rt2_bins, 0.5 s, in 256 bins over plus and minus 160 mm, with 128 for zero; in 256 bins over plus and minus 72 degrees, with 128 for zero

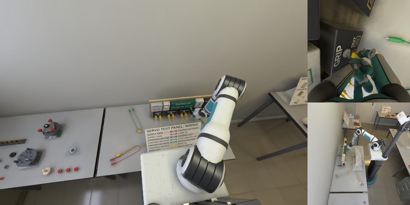R 556 -305 870, 45 -3 -89, -71 59 -37, 22, tips 0 33 87, 12 -7 145, -4 -10 125, -11 9 144, 18 6 102. Base. Camera 17 174 1875, 59 -9 -80, -14 -99 0

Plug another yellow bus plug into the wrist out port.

0 128 128 128 128 128 128 203 128 128 128 138 124 133 128 128 128 122 136 134 128 128 128 128 128 128
